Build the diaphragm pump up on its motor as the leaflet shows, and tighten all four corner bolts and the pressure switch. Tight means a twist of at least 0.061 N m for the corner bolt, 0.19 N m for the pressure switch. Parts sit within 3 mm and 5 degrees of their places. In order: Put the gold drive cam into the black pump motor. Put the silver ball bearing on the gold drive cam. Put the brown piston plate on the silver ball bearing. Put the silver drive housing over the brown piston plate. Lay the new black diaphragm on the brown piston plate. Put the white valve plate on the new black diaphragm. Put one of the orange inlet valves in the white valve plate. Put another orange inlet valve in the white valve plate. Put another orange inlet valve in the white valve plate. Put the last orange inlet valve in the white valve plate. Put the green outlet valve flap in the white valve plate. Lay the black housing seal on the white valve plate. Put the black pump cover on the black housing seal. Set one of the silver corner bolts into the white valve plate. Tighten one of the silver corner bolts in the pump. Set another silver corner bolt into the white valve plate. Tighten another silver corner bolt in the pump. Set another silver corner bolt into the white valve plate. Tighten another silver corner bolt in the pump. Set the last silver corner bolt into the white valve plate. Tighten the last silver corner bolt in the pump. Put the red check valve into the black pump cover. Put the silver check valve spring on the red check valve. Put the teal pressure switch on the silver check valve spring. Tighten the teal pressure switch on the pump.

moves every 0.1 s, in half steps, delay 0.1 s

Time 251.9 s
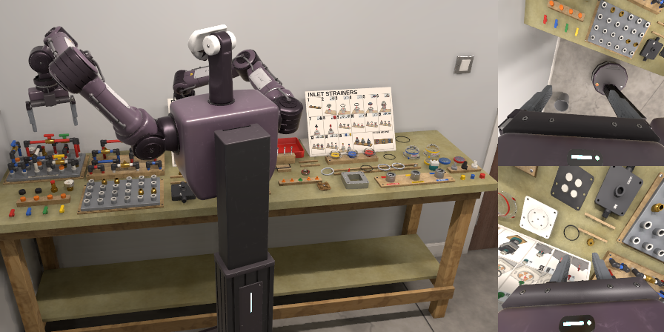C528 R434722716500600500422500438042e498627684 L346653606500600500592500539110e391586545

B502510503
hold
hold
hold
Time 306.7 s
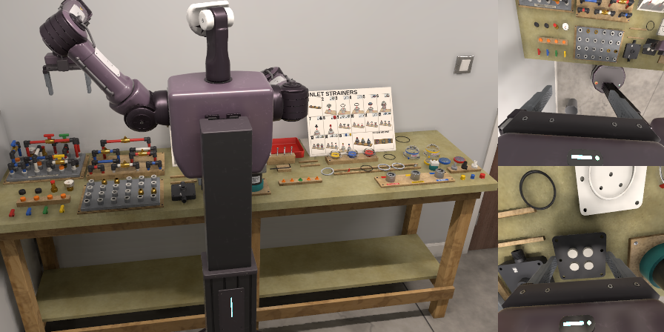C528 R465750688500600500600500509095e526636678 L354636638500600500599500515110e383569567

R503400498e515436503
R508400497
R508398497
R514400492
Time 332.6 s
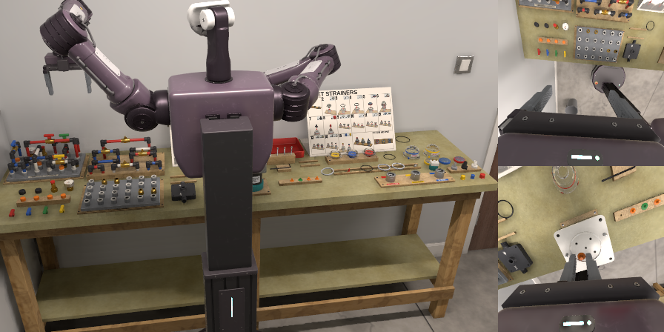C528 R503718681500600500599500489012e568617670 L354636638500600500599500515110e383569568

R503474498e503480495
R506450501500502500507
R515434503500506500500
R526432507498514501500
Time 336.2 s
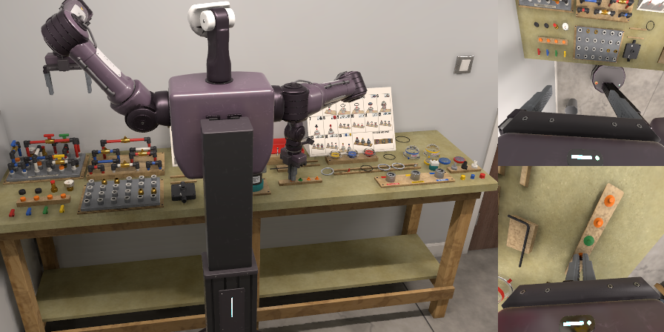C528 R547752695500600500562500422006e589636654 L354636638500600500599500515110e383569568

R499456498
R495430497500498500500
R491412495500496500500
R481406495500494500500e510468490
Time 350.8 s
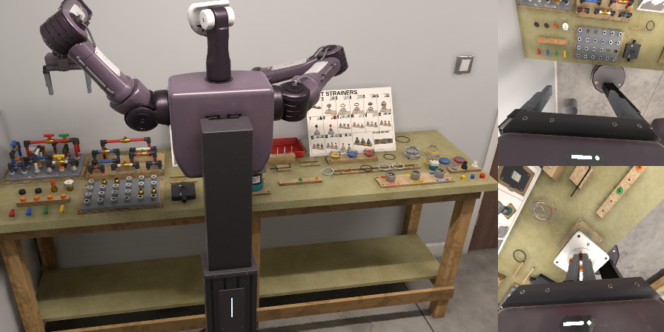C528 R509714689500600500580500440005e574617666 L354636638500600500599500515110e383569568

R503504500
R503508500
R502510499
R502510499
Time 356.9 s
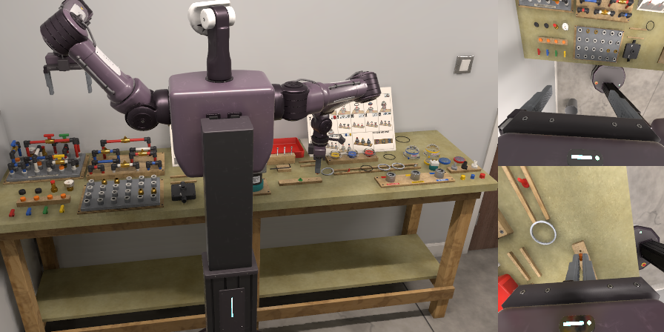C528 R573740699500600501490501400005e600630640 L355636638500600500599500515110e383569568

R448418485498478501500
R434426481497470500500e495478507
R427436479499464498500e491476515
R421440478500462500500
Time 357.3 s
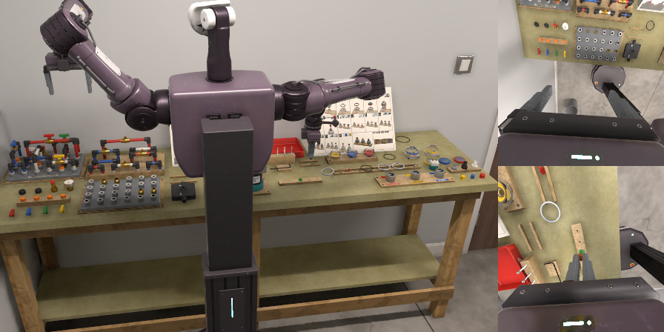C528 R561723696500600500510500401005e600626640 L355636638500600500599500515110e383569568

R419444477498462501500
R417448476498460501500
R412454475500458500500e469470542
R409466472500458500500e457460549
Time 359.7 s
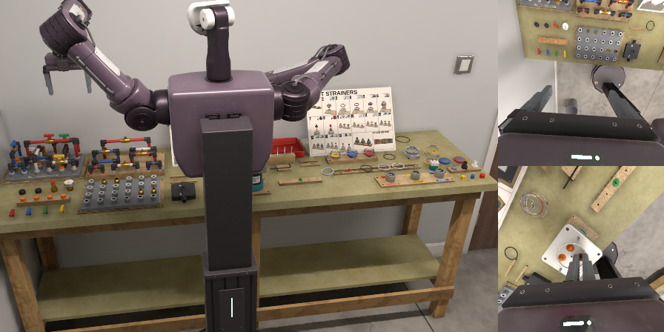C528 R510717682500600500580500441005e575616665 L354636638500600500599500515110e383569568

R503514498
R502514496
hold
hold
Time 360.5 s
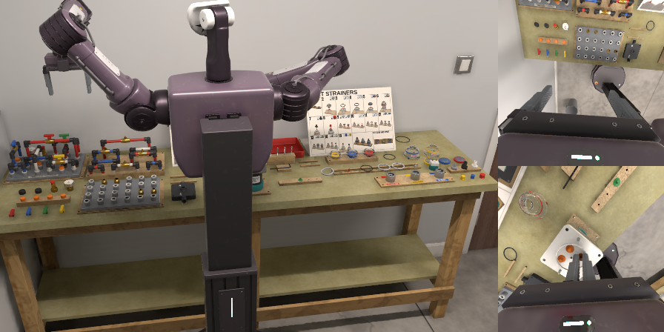C528 R510718682500600500580500441005e575617666 L354636638500600500599500515110e383569568

hold
R502496496
R502478496
R504460499500496500507
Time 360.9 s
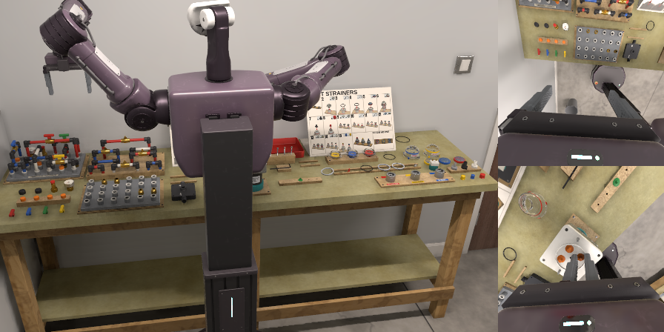C528 R510717682500600500580500441012e575616665 L354636638500600500599500515110e383569568

R514456504504486499500e512472486
R526462510510472497500
R539478517515460496500
R549494520518450496500
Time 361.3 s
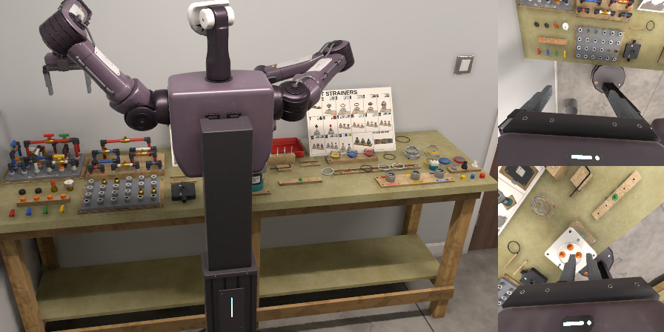C528 R515709685501600507591502458019e580611660 L354636638500600500599500515110e383569567

R553498522520446497500
R553498522520446497500
R550500522520446497500e561532442
R547502521522446498500e562542431
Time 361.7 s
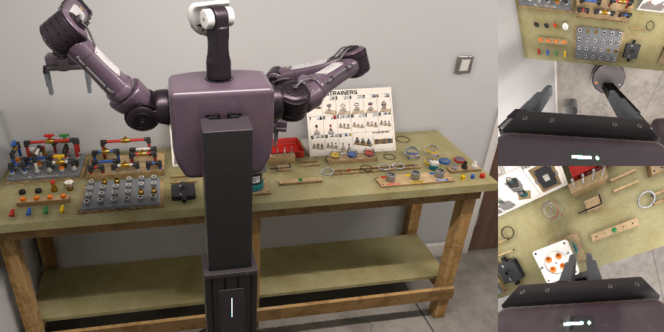C528 R527709690497598522600503498019e593615649 L354636638500600500599500515110e383569568

R546510520521446501500e564558416
R545518518519446505500
R547532514518446506500
R546542513519446511500
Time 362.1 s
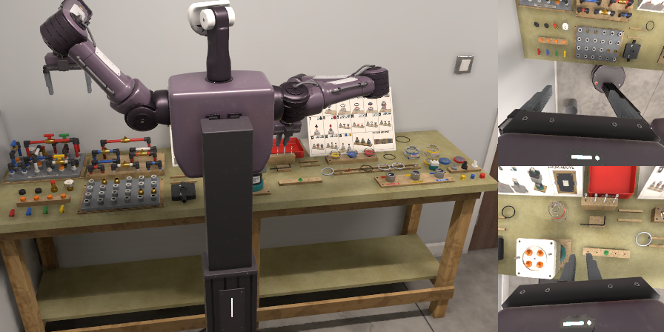C528 R537713694483593532592503539019e605627628 L354636638500600500599500515110e383569568

R544546511516446513500
R543544509516444513500
R542544508517444515500
R541544506517446515500
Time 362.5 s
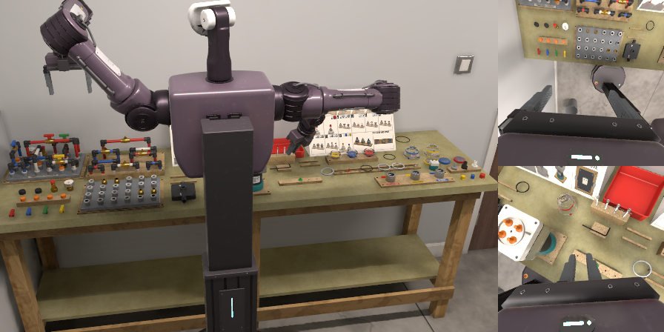C528 R546724697460586531568505573019e608632616 L355636638500600500599500515110e383569568

R542546505516446513500
R539550505516450513500
R527562502512468509500
R512572499505484503500e486514550 Le498500504
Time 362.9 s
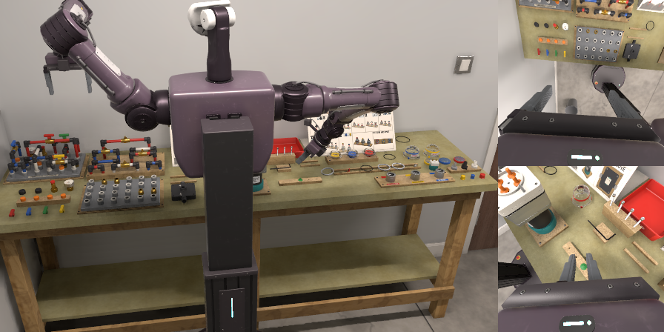C528 R555736698443579523539501592019e607632623 L355636638500600500599500515110e383569568

R502562496
R498550494
R499522498
R500504497
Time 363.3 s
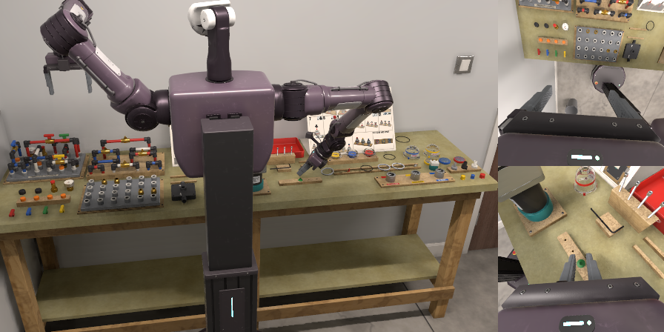C528 R555746698442579522536501593019e605635629 L355636638500600500599500515110e383569568

hold
hold
R499508496
R499518496
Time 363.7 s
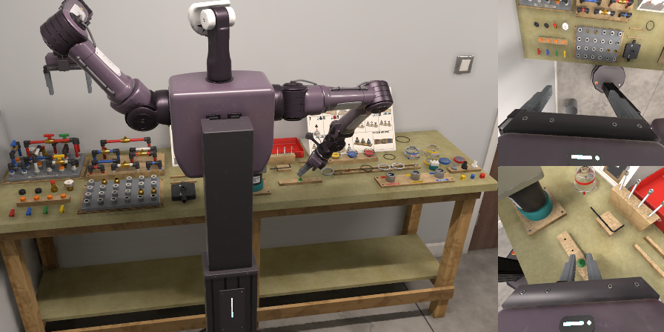C528 R555747697443579522537500593019e604635630 L355636638500600500599500515110e383569568

R499520496
R500518497
hold
hold
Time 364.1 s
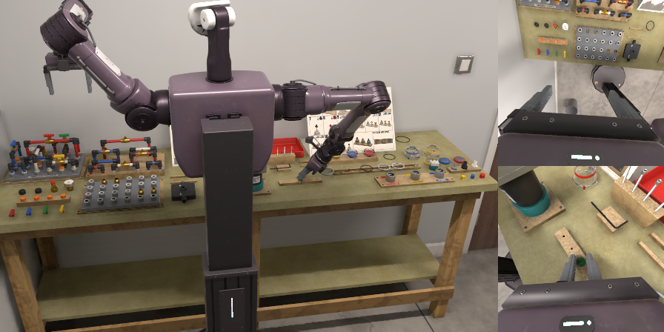C528 R555751697442579522536501593019e603637632 L355636638500600500599500515110e383569568

hold
R500498497502500499480
hold
hold
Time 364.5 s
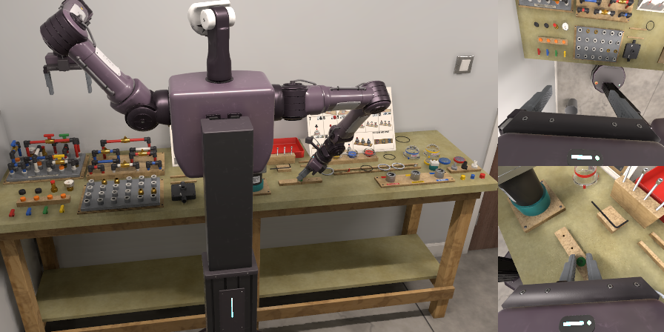C528 R555751697443579523537500593019e604637631 L355636638500600500599500515110e383569568

hold
hold
hold
R499486498
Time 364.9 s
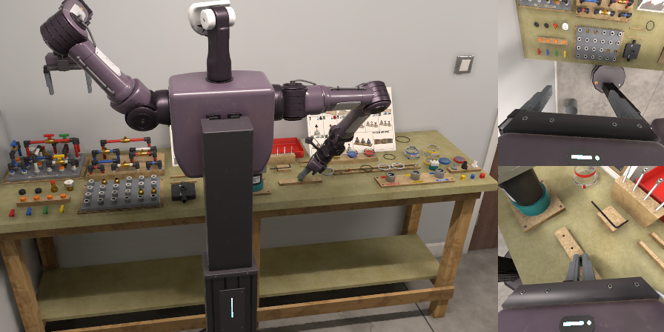C528 R555751697443579523536500593005e604637631 L355636638500600500599500515110e383569568

R499460498
R496432498
R489410496500496500500
R478402492498492501500
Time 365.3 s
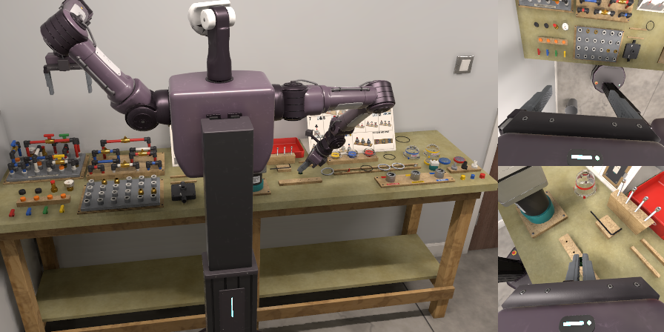C528 R554737697443579522536499593005e607633623 L355636638500600500599500515110e383569568

R463400488498488501500
R448406485500484500500
R431416483500480500500
R420426479498476501500
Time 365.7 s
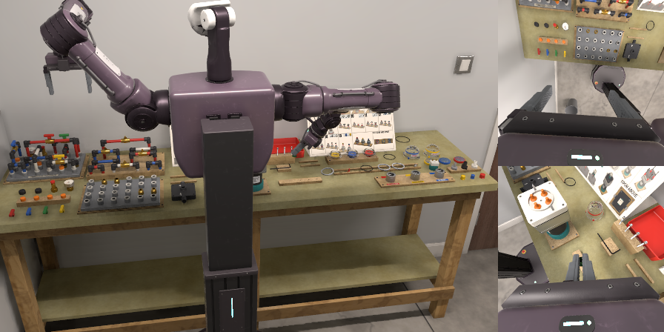C528 R543717694441579516525499597005e608631618 L355636638500600500599500515110e383569568

R412436475498474501500
R406454475500472500500
R399474472500470500500
R397490472500468500500e475492578
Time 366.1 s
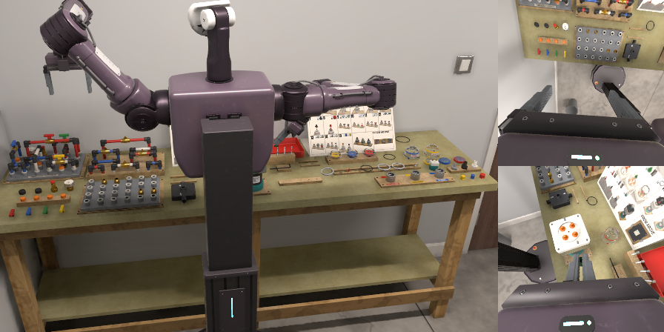C528 R522707689439579502504500600005e606630627 L354636638500600500599500515110e383569568

R399504472500470500500e466490583
R421516478501476502500
R455524485501486502500
R483522491
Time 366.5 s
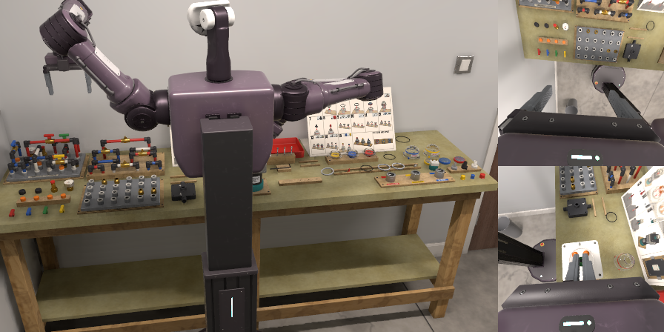C528 R505710685439579491486500599005e599630641 L354636638500600500599500515110e383569568

R498510494500498500500
hold
hold
hold
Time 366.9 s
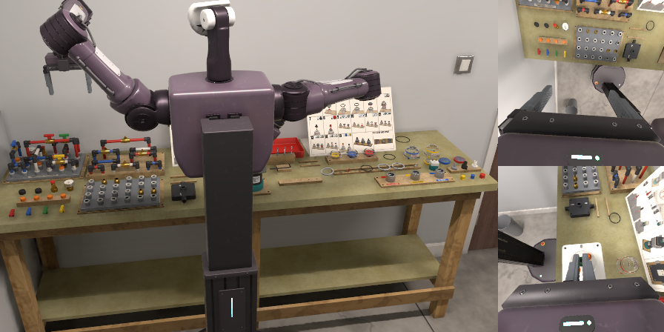C528 R505711685439579491485500599005e599630642 L355636638500600500599500515110e383569568

R500502500
R500506500
R502508499
R502508499
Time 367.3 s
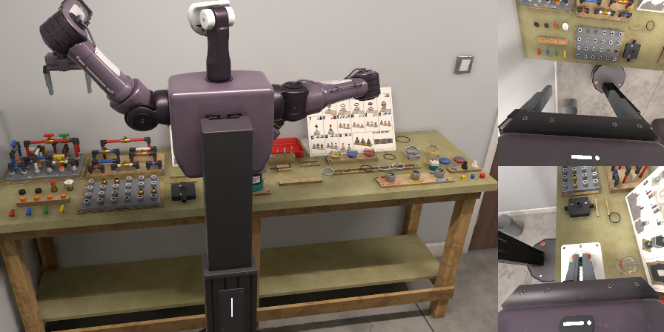C528 R504713685439579491485500599005e598630643 L354636638500600500599500515110e383569568

R502508499
R500508497
R500508497
R502508499
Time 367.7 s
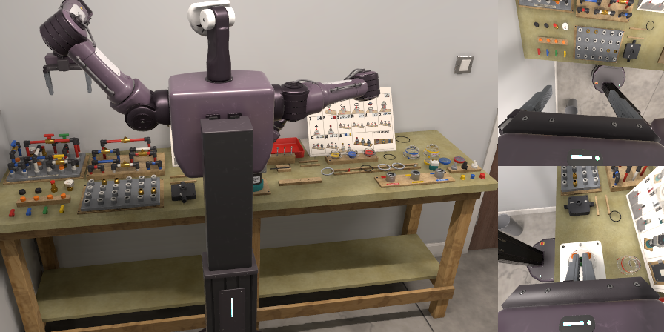C528 R505715685439579491485500599005e598631643 L354636638500600500599500515110e383569568

R502510499
R502512499
R502512499
R503514500
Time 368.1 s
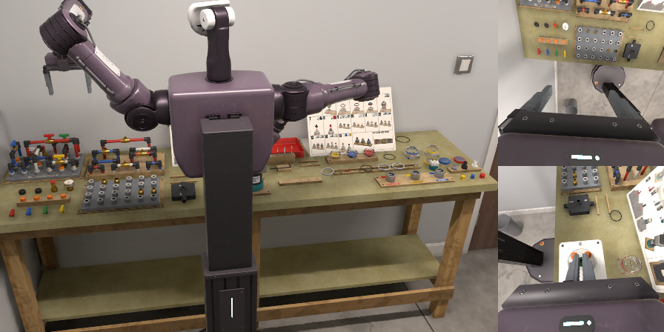C528 R505716685439579491485500599005e598631644 L354636638500600500599500515110e383569568

R503514500
hold
hold
hold
R502508499
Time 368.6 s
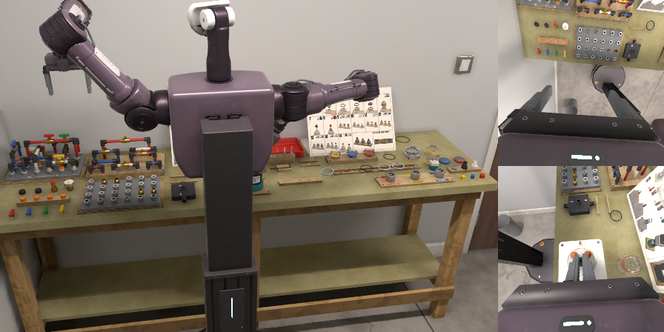C528 R505717685438578490484500599005e598632644 L354636638500600500599500515110e383569568

R502504499500502497515
R502504499500502497506
hold
hold
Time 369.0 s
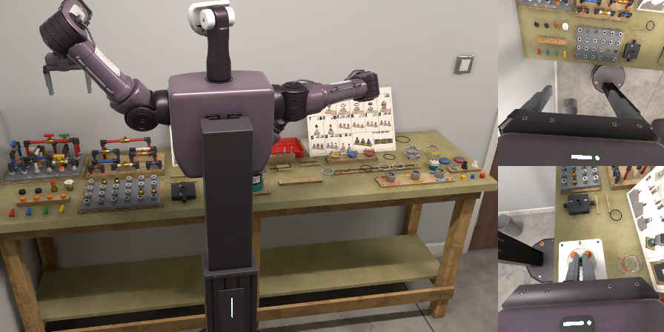C528 R505717685439579491485500599008e598632643 L354636638500600500599500515110e383569568

R502502499500500500500
hold
R503494498
R509480498502506499500
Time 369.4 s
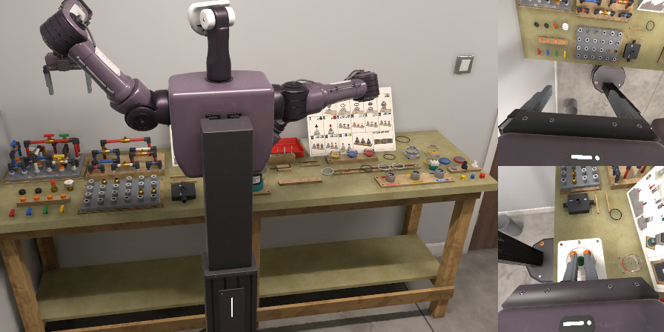C528 R505717685439579491485500599011e598632643 L354636638500600500599500515110e383569568

R518466501500516497540
R541456506499532493540
R560454511500546490540
R570462514499554488540
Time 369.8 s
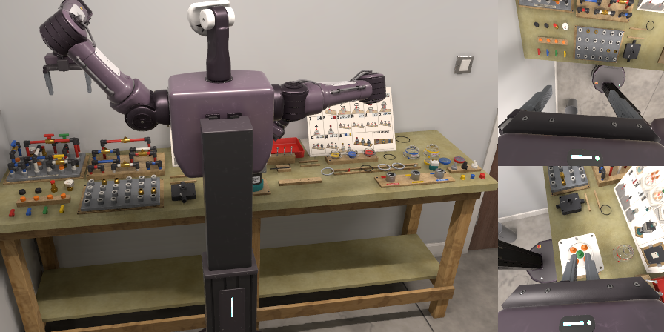C528 R513708687442582505508500600029e604630632 L354636638500600500599500515110e383569568

R574478510496558488540
R577506511496560488540
R577536511496560488527
R576564509493558488500
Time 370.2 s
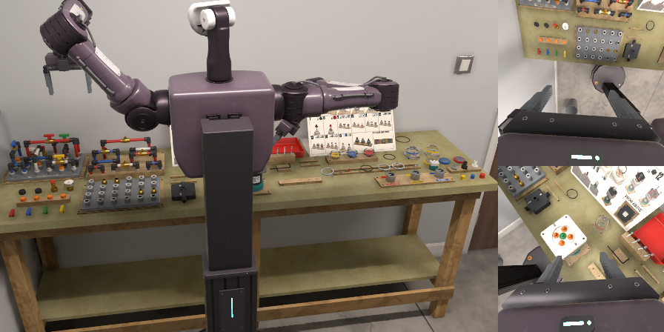C528 R530709689457587525552501586084e608631618 L354636638500600500599500515110e383569568

R570578508493554491500
R558572505494544492500
R542554502497532492500
R523528500499518496500
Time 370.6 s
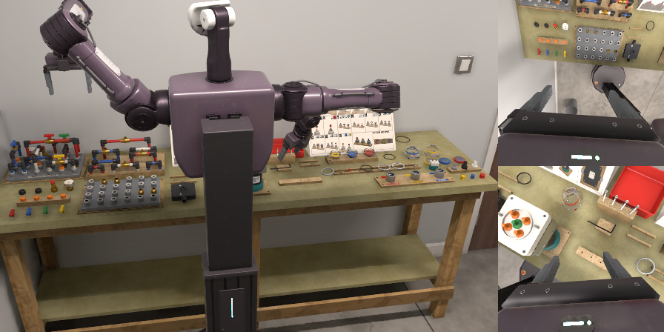C528 R543725691473590533578500563084e608631617 L355636638500600500599500515110e383569568

R506508498
hold
hold
hold
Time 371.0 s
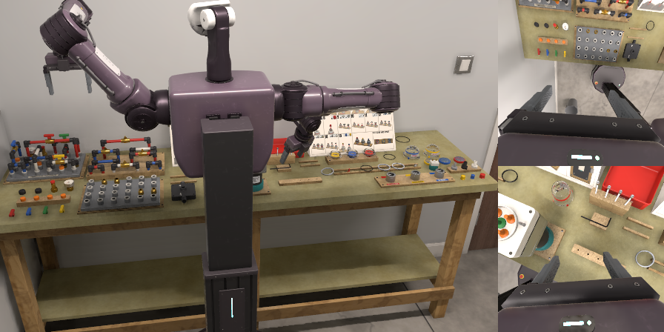C528 R544726691474591533579500561084e608631617 L354636638500600500599500515110e383569568

hold
B500498501
B498494504
B496487508
B494480512
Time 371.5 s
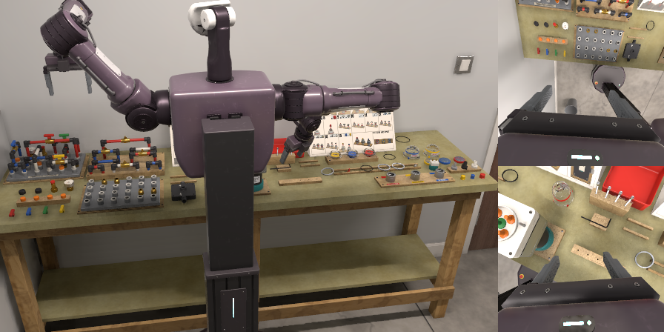C528 R544726692474591533578500562084e610631619 L355636636500600500599500516110e386569566

B493473516
B491466520
B490460523
B488456526
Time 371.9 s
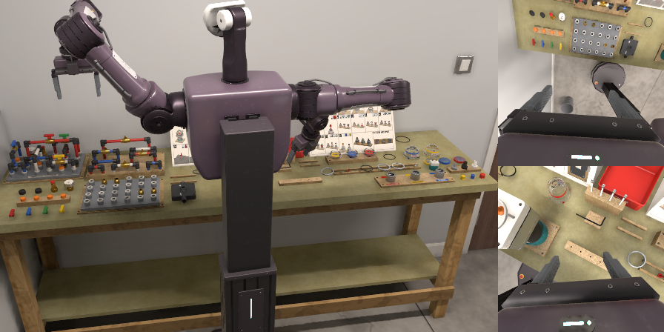C528 R553726694472591532575500567084e623631625 L368636627500600500598500522110e401569559

B487451529
B487447532
B486443534
B485440535
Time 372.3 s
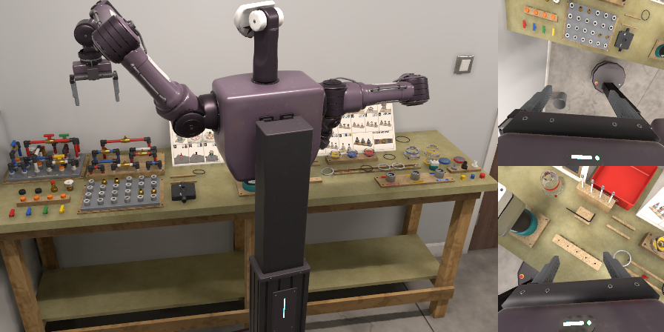C528 R565726698469591529568500574084e641631636 L387636614500600500595500531110e427569550

B485438536
B485437538
B484437538
B484437537
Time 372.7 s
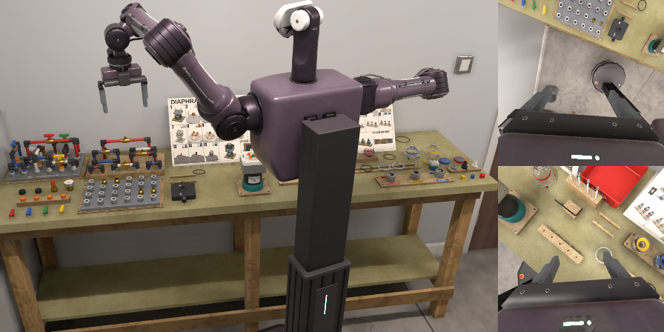C528 R580726705466591525559500581084e662631653 L413636601500600500591500542110e460569542

B485438537
B485440536
B486443534
B486446532
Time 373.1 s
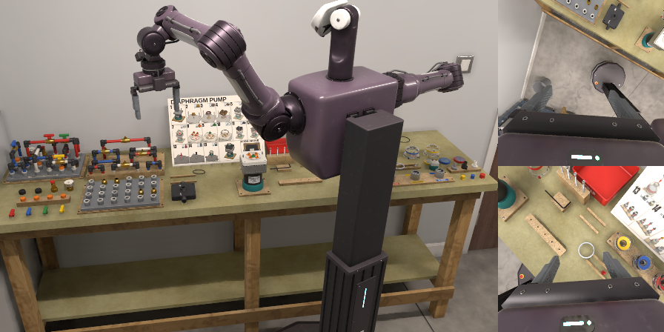C528 R593726714463591521549500587084e680631670 L439636591500600500585500552110e491569538

B487450530
B488454527
B490460524
B491465521
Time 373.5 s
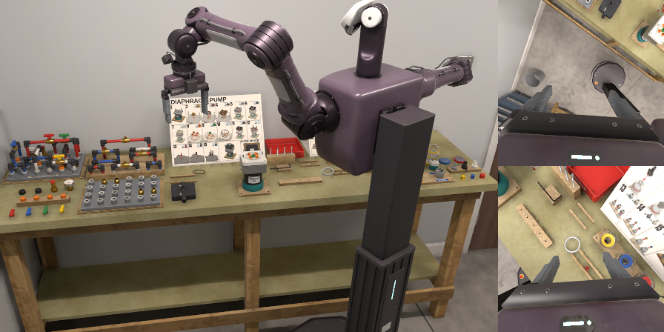C528 R602726721461591518542500591084e693631685 L459635586500600500581500559110e516569537

B493472517
B494478513
B496485509
B498492505
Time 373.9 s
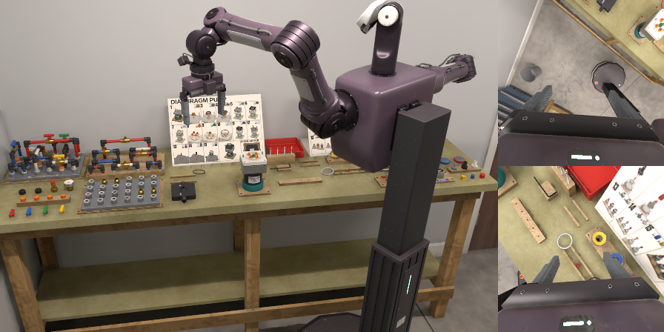C528 R607726725461591516538500593084e699631693 L469636584500600500578500562110e528569537

B498497503
B495496504
R500498497 B490490508
B484484512
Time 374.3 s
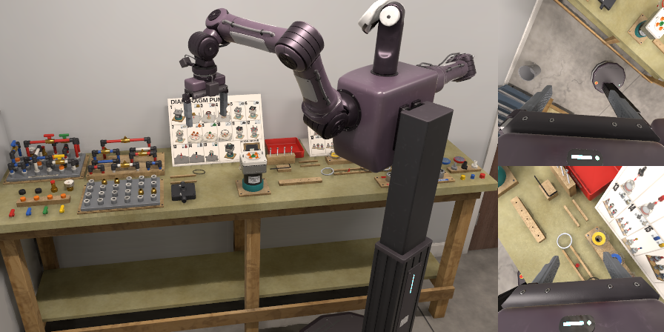C528 R606726725461591515536500593084e701631694 L471636582501600500577499564110e533569536

B478478517
B473473521
B469468524
B465464527
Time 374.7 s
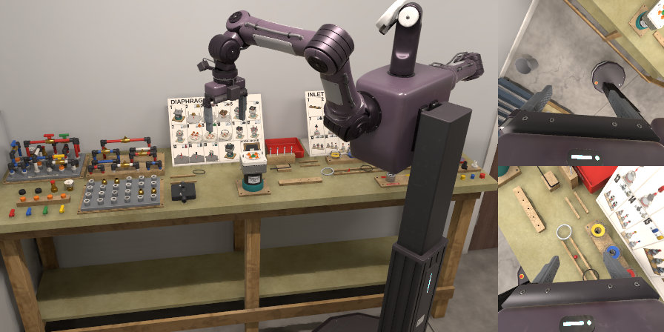C528 R616726723460591513531500595084e711631698 L490636571500600500573500568110e553569529

B462461531
B459457534
B456454536
B454452537
